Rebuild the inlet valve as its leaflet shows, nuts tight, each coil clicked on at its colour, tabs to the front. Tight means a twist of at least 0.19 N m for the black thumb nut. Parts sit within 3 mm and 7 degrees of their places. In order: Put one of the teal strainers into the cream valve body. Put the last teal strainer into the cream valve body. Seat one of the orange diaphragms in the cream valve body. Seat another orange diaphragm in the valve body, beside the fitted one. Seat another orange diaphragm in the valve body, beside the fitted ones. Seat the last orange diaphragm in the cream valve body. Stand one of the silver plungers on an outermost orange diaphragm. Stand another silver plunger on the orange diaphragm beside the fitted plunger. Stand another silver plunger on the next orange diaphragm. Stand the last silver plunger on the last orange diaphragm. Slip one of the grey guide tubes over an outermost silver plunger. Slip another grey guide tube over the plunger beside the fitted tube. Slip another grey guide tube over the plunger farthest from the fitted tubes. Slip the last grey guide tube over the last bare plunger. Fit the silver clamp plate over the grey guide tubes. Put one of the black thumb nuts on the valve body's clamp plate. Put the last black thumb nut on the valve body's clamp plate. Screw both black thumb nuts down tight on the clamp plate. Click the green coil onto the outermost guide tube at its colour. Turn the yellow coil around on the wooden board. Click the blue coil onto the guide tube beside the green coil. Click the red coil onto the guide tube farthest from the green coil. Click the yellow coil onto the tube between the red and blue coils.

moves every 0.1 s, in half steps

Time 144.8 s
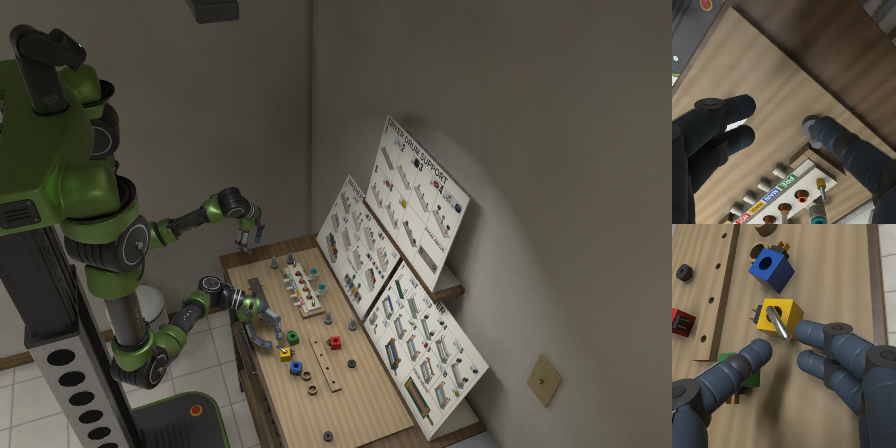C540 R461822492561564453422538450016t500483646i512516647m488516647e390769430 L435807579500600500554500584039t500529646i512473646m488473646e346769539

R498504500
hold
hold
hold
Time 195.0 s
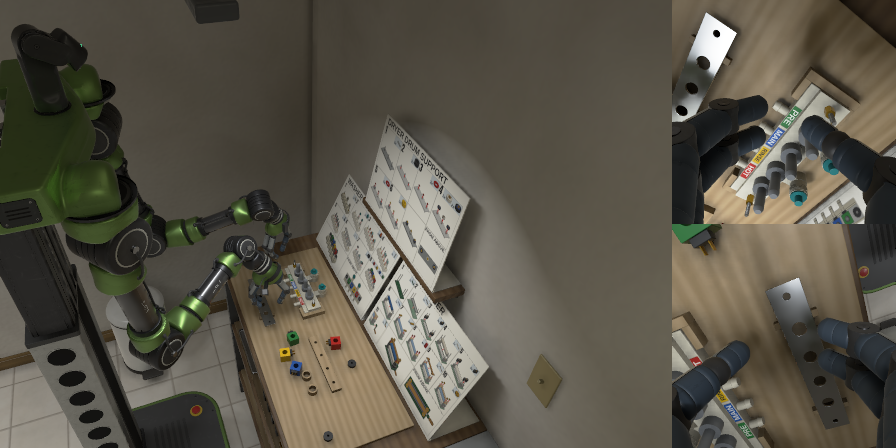C540 R455812523500600499401500487046t500468645i512531647m488531646e396769445 L456804571499600495562504578023t500521645i512481647m488480646e365768543

R449534587502458500500 L387494551508484498500
R455544577502462500500 L395498545508486500500
R465552562502470500500 L410502537506488500500
R476552540502480502500 L436508527504492500500
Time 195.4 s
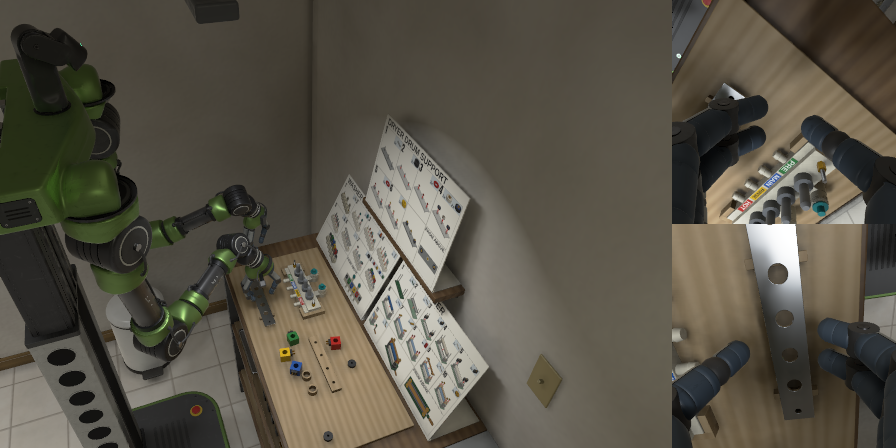C540 R447820536501600499406500465046t500468645i512531647m488531646e397768450 L439804579500600499555501583023t500521645i512481647m488480646e350769540

R488546520502490502500 L462516516
R496530506502496500500 L482516506502498500500
R500516500 L494510502
L498504500
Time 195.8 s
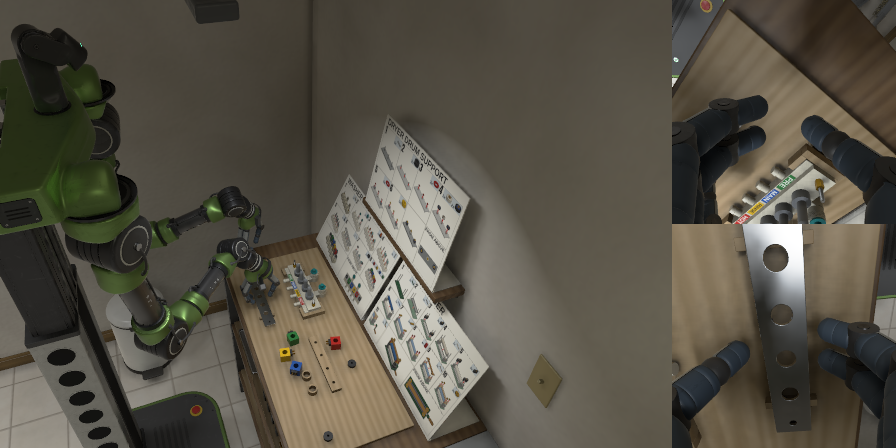C540 R446826538500600500407500463046t500468645i512531647m488531646e398768452 L435807580500600500554500584023t500521645i512481647m488480646e346769539

hold
hold
R498498498
R498502498
R498508498
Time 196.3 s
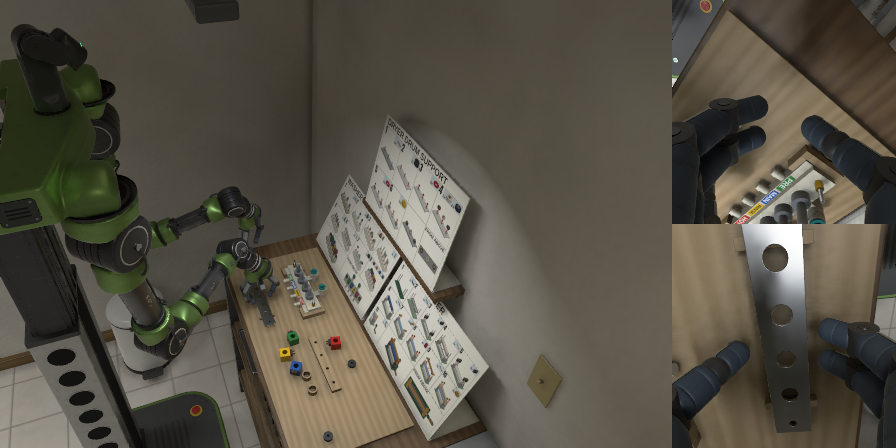C540 R446826538500600500407500463046t500468645i512531647m488531646e397768451 L435807580500600500554500584023t500521645i512481647m488480646e345769539

R498516500
R498522500
R498524500t500505500i500495500m500496500
R498520498
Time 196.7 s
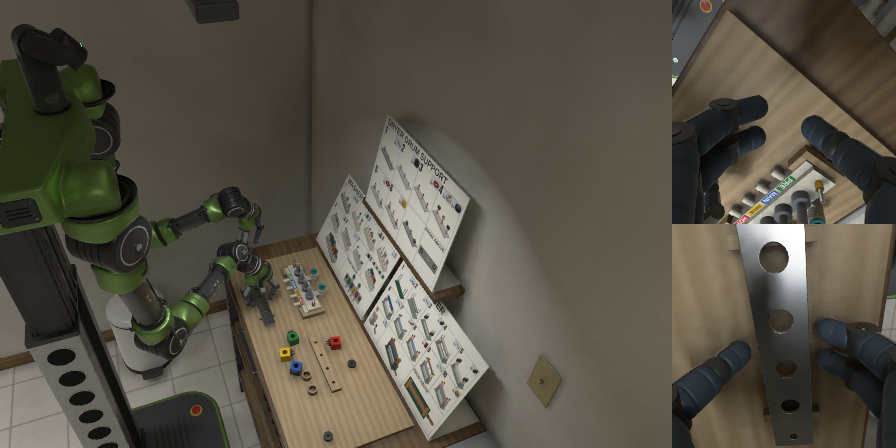C540 R446830538500600500407500463042t500470645i512529647m488529646e398768452 L435807580500600500554500584023t500521645i512481647m488480646e346769539

R498512498t500505500i500495500m500496500
R500506498t500505500i500495500m500496500
Rt500505500i500495500m500496500
Rt500505500m500496500
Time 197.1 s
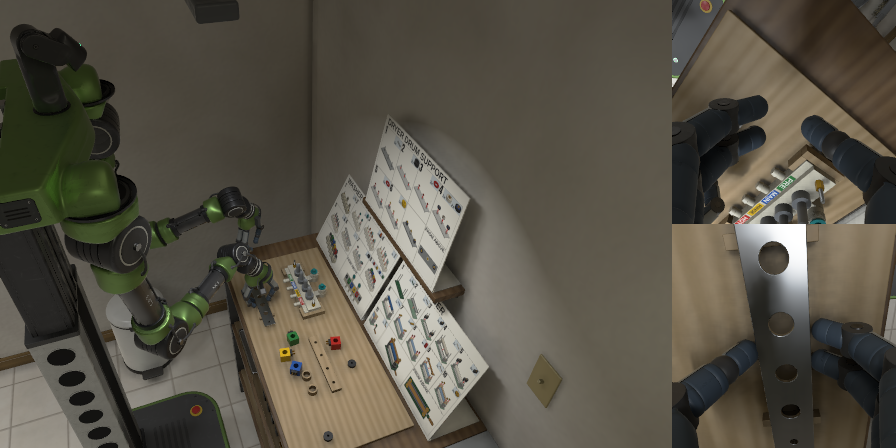C540 R446831538500600500407500463035t500474646i512527647m488525646e398768452 L435807580500600500554500584023t500521645i512481647m488480646e346769539

R500504498500498500500t500499500m500501500
Ri500494500m500501500
hold
hold
R500496498i500494499
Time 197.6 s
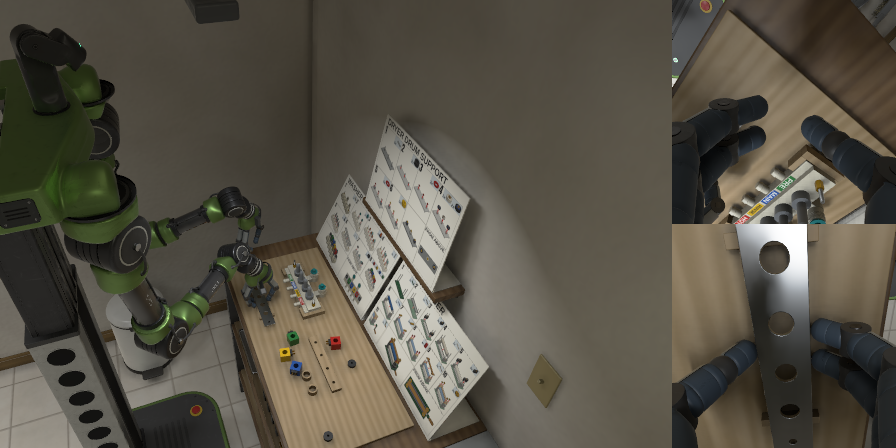C540 R446831538500600499408500462036t500473646i512526647m488526646e398768452 L435807580500600500554500584023t500521645i512481647m488480646e346769539

R500484500502500500500i500493499
R504460502i500497499
R508430502t500505499i500497499m500497500
R520414506t500510497i500494498m500493498
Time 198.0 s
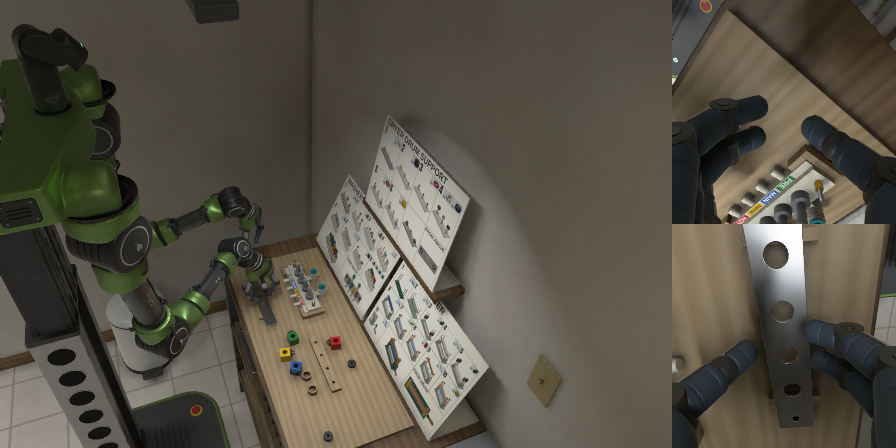C540 R447823539500600500408500462031t500475645i512521646m488525646e398768452 L435807580500600500554500584023t500521645i512481647m488480646e346769539

R532414512t500513496i500492498m500490498
R550424521t500501501i500499501m500498501
R566438529t500500502i500498501m500498501
R582454535t500499502i500498501m500498501
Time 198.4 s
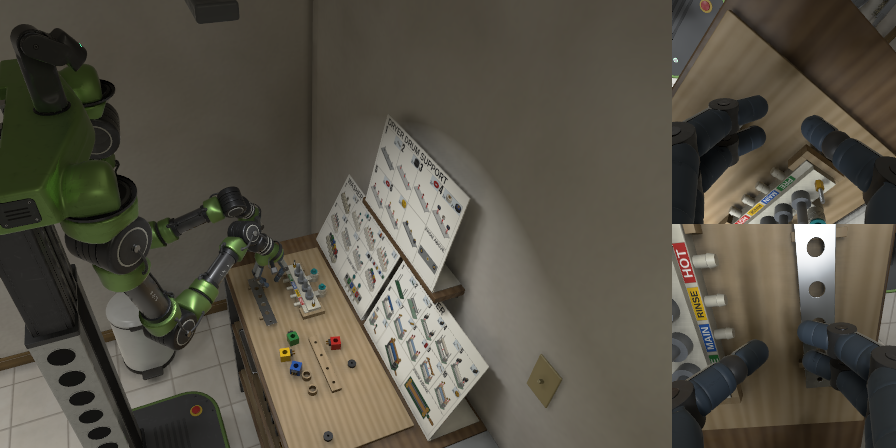C540 R457810543500600500408500462021t500481645i512517646m488519646e402767458 L435807580500600500554500584023t500521645i512481647m488480646e346769539

R596466539t500503501i500496500m500496500
R604476541t500504500i500496500m500496500
R604484541500500498500t500504500i500496500m500496500
R588498533t500504500i500496500m500496500
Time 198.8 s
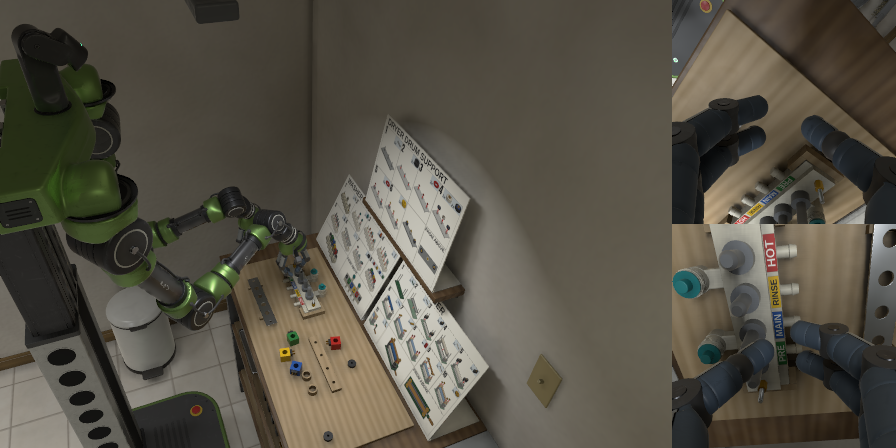C540 R475807551500600500408499462012t500485645i512512646m488515646e412761470 L435807581500600500554500584023t500521645i512481647m488480646e345769539

R560518523t500504500i500496500m500496500
R532532510t500504500i500496500m500496500
R512538504t500504500i500496500m500496500
R504530498t500504500i500496500m500496500
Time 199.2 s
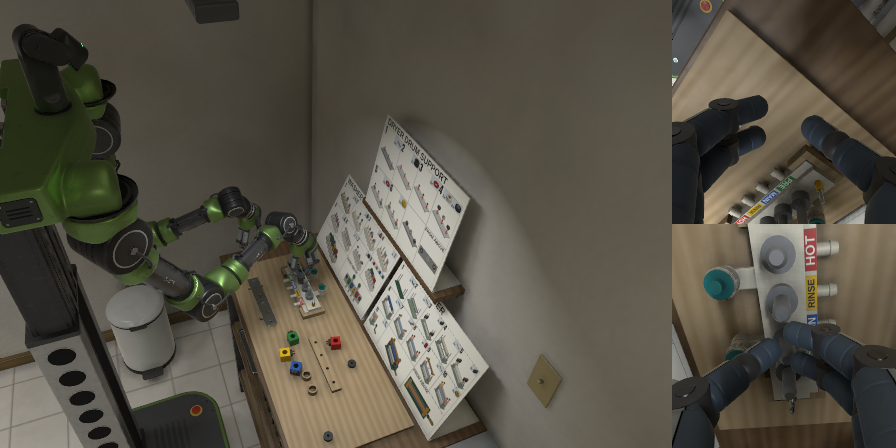C540 R481812553500600500408500462002t500490645i512508646m488510646e416758475 L435807580500600500554500584023t500521645i512481647m488480646e345769539

R500518498t500504500i500496500m500496500
Rt500504500m500495500
Rt500502500i500500501m500498500
Rt500504499i500497499m500497499
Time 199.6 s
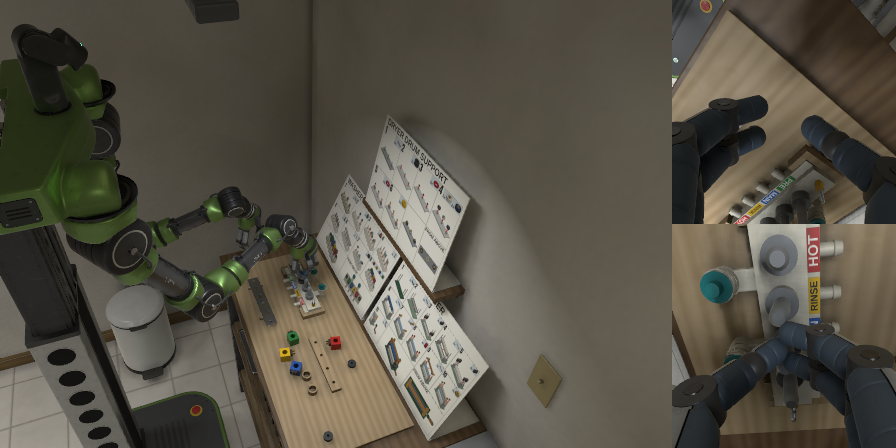C540 R481814553500600500408500462000t500493645i512505647m488506646e417758475 L435807580500600500554500584023t500521645i512481647m488480646e345769539

Rt500508496i500492497m500494497
Rt500511494i500490495m500492496
Ri500491496
Rt500508496
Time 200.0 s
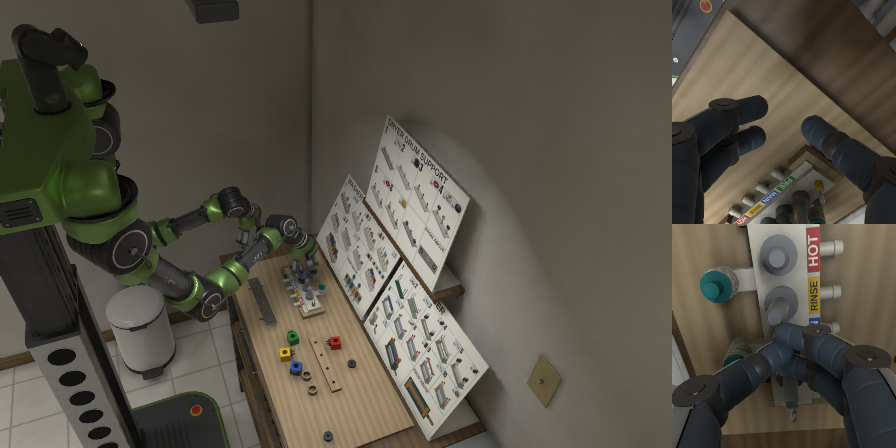C540 R481814553500600500408500462000t500497643i512503646m488504645e416758474 L435807580500600500554500584023t500521645i512481647m488480646e345769539

hold
R492500494
R480500490
R456502481t500504498i500497498m500498499
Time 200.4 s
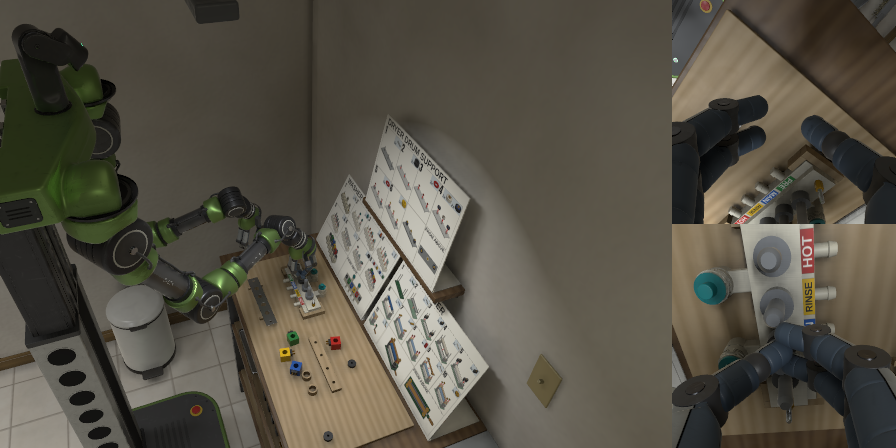C540 R479814552500600500408500462000t500497643i512503646m488504645e416759474 L435807581500600500554500584023t500521645i512481647m488480646e345769539

R428504471t500490501i500510500m500510501
R404506461t500478502i500522501m500523502
R393508453t500473502i500526501m500521501
R391512453t500480501i500520501m500519501
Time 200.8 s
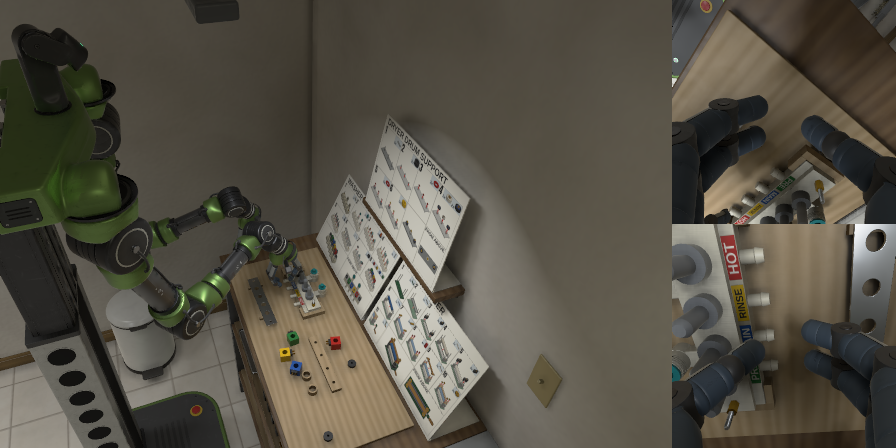C540 R463815546501600500408501462032t500474646i512524647m488523647e407764464 L435807580500600500554500584023t500521645i512481647m488480646e345769539

R397520455
R412530461 L500498498
R432540469
R456544479
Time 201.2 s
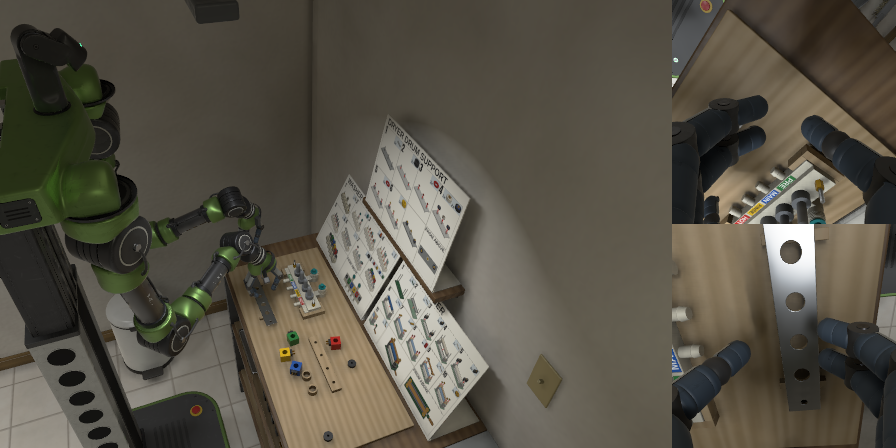C540 R448821539501600500408501462046t500468645i512531647m488531647e399768454 L435807580500600500554500584023t500521645i512481647m488480646e346769539

R476542488
R488530494
hold
hold
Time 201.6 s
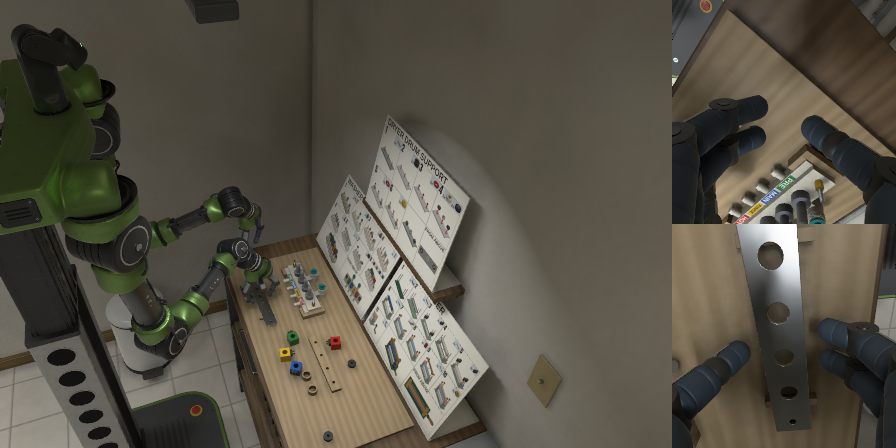C540 R446826538500600500408500462046t500468645i512531647m488531647e398768452 L435807580500600500554500584023t500521645i512481647m488480646e346769539

hold
R500500498
R500504500
R502512500500498500500
R502520500500496500500
R500528498
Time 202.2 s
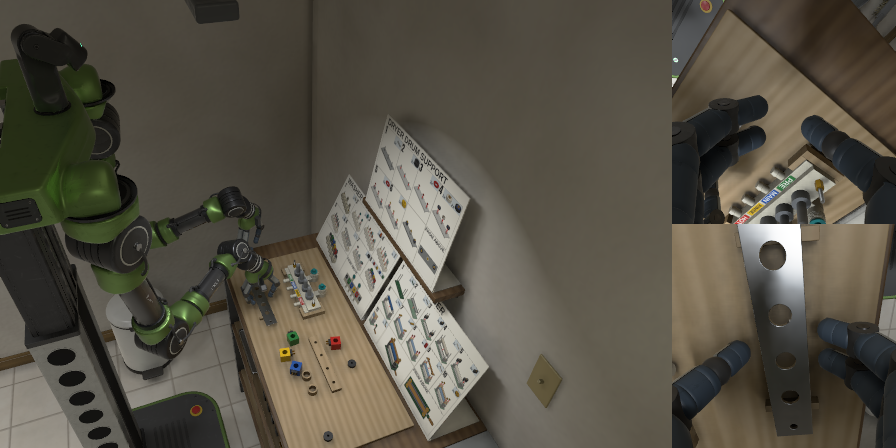C540 R447828539500600500408500461046t500468645i512531647m488531647e398768452 L435807580500600500554500584023t500521645i512481647m488480646e346769539

R500526498
R500518498t500504500i500496500m500495500
R500510500t500505500i500495500
Rt500505500
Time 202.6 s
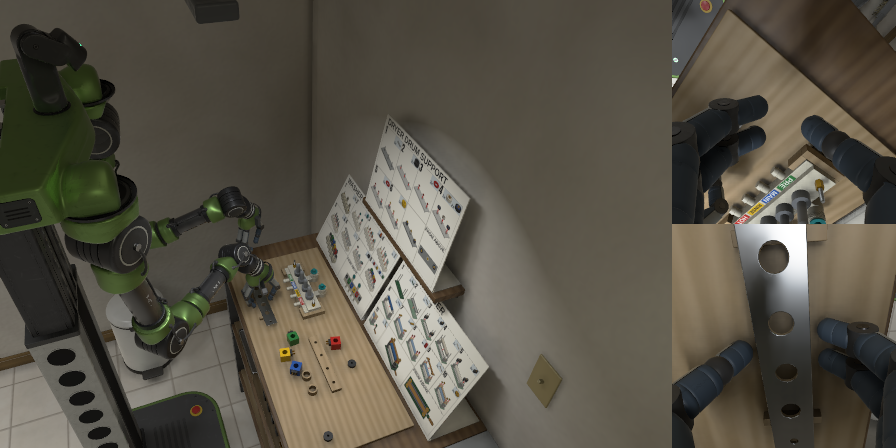C540 R447831539500600500408500460043t500471645i512530647m488531647e398768452 L435807580500600500554500584023t500521645i512481647m488480646e346769539

R500506500t500505500i500495500m500494500
Rt500505500i500495500
Rt500501500i500494500
Rt500499500i500494500
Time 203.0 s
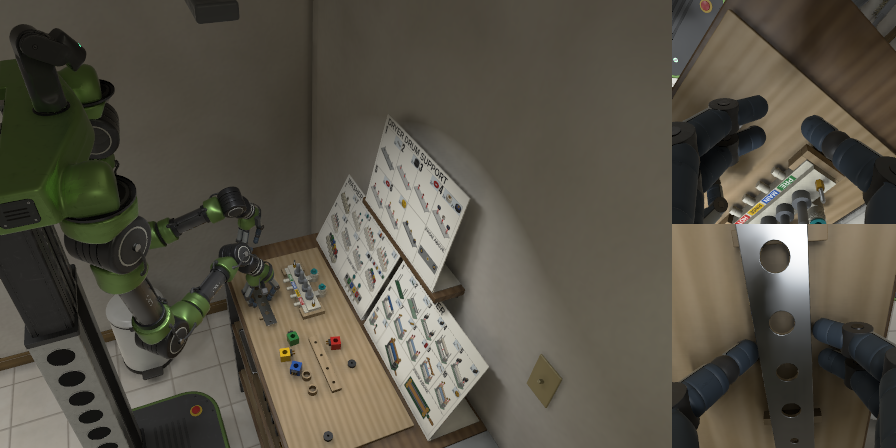C540 R447831539500600500408500460038t500474646i512526647m488531647e398768452 L435807580500600500554500584023t500521645i512481647m488480646e346769539

R498506498i500494500
Ri500499500
Rt500501500i500498500m500498500
Rt500507498i500495498m500494498
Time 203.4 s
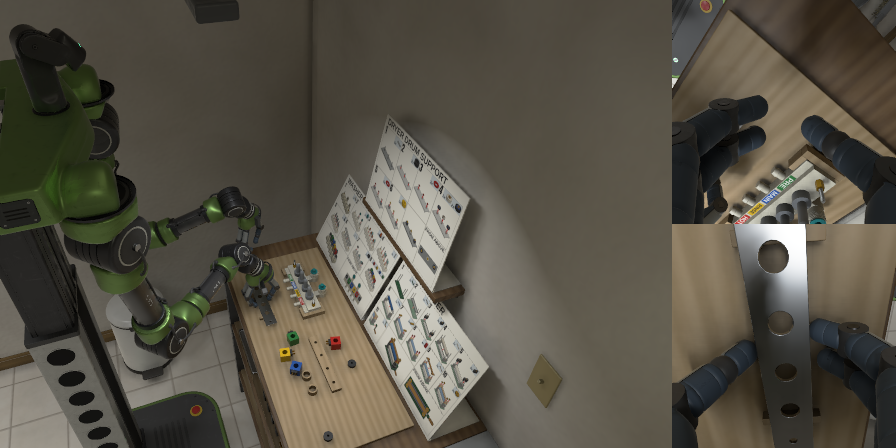C540 R447831539499600500408499460037t500473646i512525647m488530647e398768452 L435807580500600500554500584023t500521645i512481647m488480646e346769539

R500504498t500512496i500490497m500490497
R500500498t500516495i500486496m500486497
R500496498t500513496i500484496m500491498
R500492498m500491498
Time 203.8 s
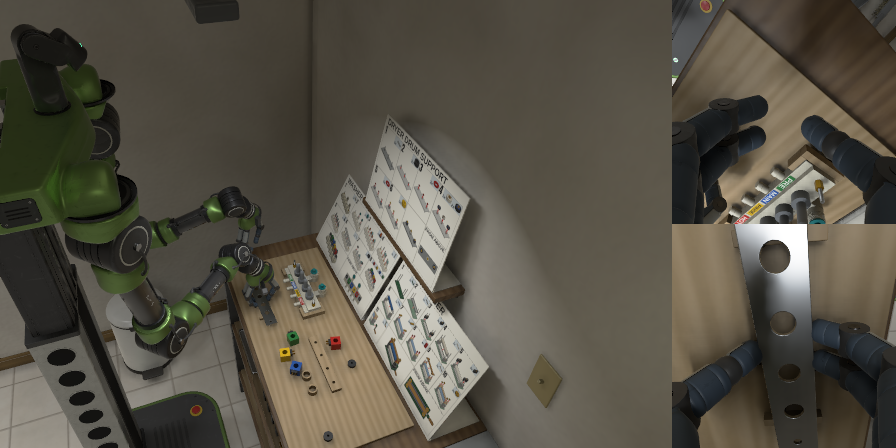C540 R447831539500600500408500460031t500477644i512525646m488526646e398768452 L435807580500600500554500584023t500521645i512481647m488480646e346769539

R498488498
R496484498m500491498
hold
hold
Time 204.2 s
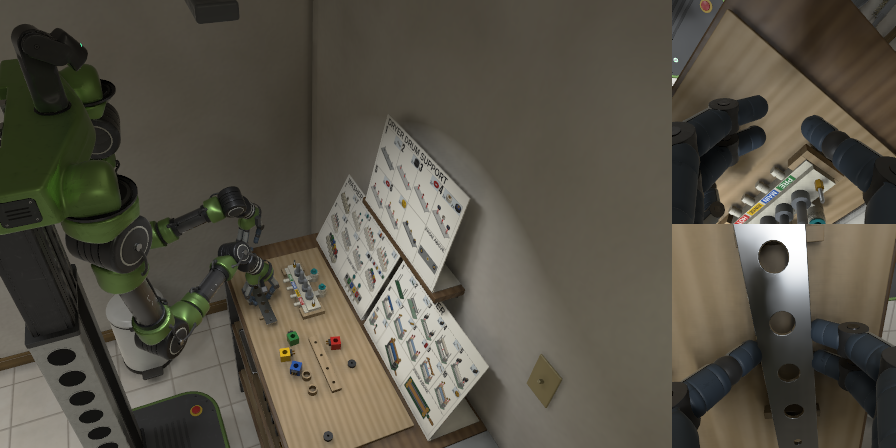C540 R447829538500600500408500460031t500477644i512524647m488525646e398768452 L435807580500600500554500584023t500521645i512481647m488480646e346769539

R498496498
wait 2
R500486498
R502474500
R510454504
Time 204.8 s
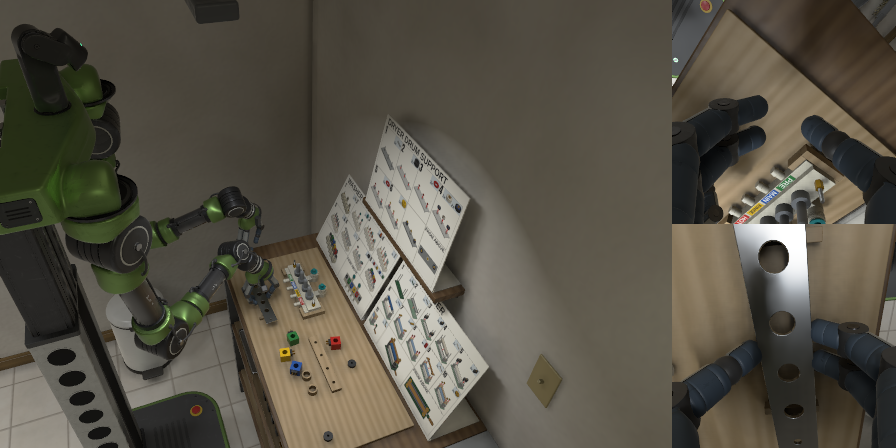C540 R447827538500600500408500460031t500477644i512524647m488525646e398768452 L435807580500600500554500584023t500521645i512481647m488480646e346769539

R522438508
R538430516
R554434525
R572440531
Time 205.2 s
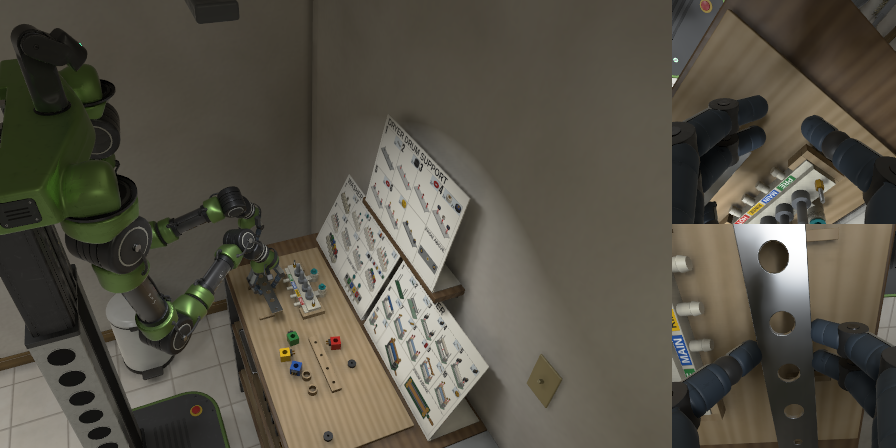C540 R453816541500600500408500460031t500477644i512524647m488525646e400767456 L435807580500600500554500584023t500521645i512481647m488480646e346769539

R586448535500502500500
R596454539
R600460541
R592470539
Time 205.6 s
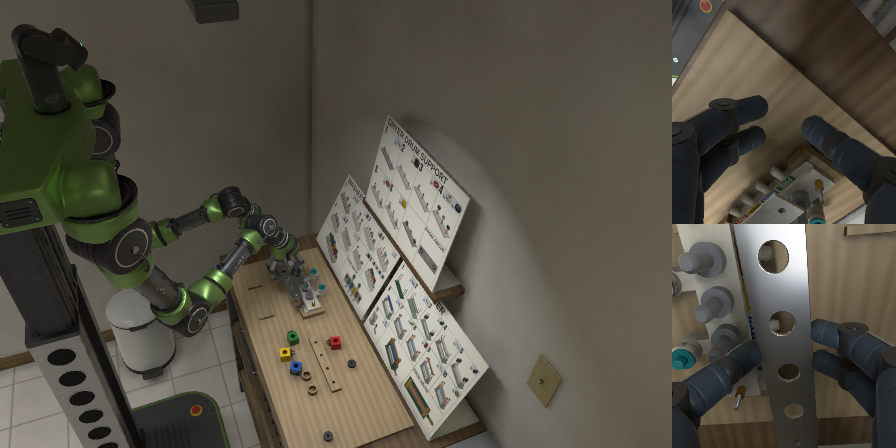C540 R469808548500600500408500461031t500477644i512524647m488525646e409763468 L435807580500600500554500584023t500521645i512481647m488480646e346769539

R580484533500502498500
R552508521
R530526510
R510536500
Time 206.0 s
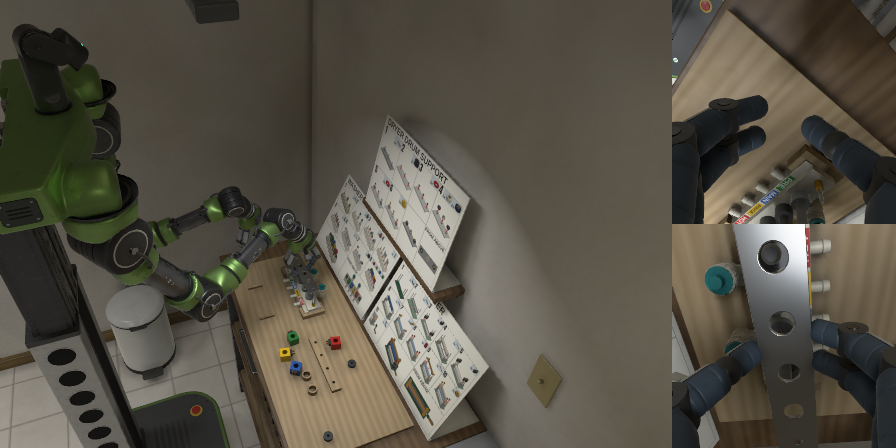C540 R480809553500600499408500462031t500477644i512524647m488525646e416758475 L435807581500600500554500584023t500521645i512481647m488480646e345769539

R502532498
R498522496
hold
hold
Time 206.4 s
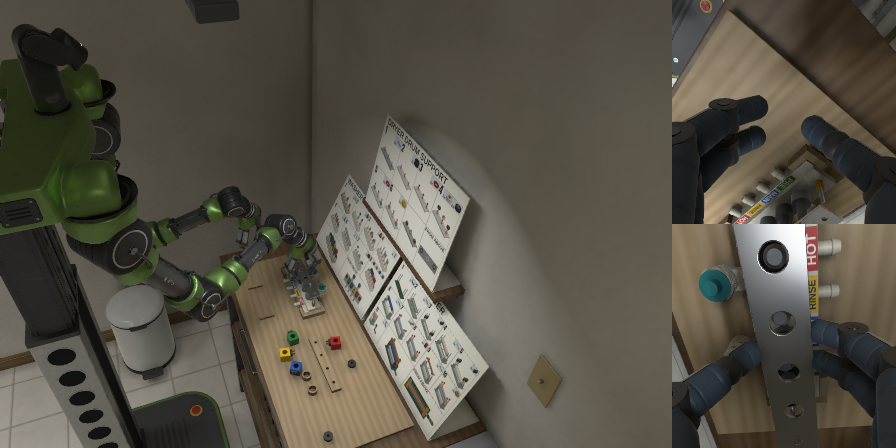C540 R481813553500600500408500462031t500477644i512524647m488525646e416758475 L435807580500600500554500584023t500521645i512481647m488480646e345769539

hold
hold
R500498498500502504500
R502498498498506506500
R502500498
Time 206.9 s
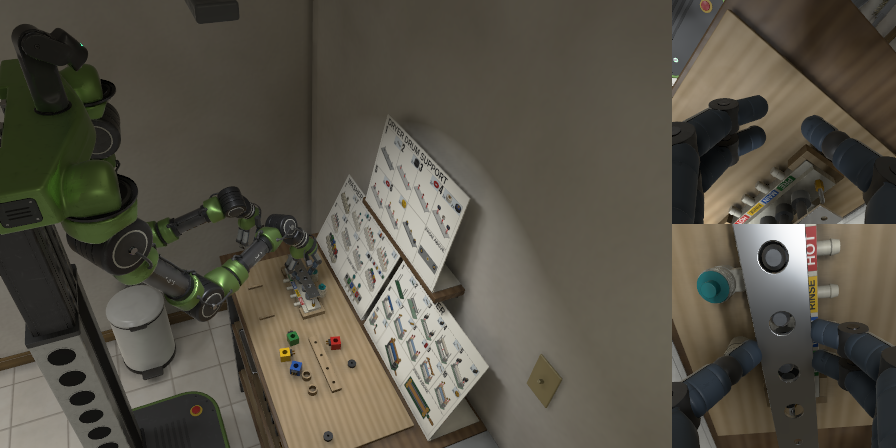C540 R481814553499600499407499463031t500477644i512524647m488525646e417758475 L435807580500600500554500584023t500521645i512481647m488480646e345769539

R502500500
R500504500
R498508498
R498518496
